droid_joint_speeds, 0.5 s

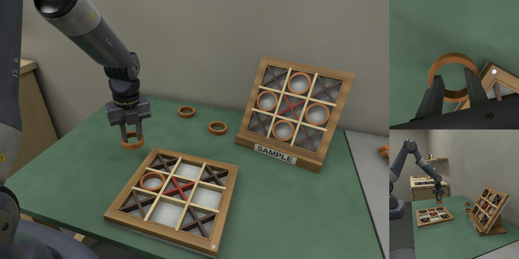R joints -5 41 95 2 43 -43, 492 41 71, 2 3 -100, 71 -70 0, 31. Torso joints 525. Base. Camera -3 -307 506, 78 25 -57, 32 -95 2

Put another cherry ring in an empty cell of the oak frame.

[0.53, -0.27, 0.56, 0.19, -0.30, -0.69, 0.70, 0.000, 0.000, 0.000, 0.000]
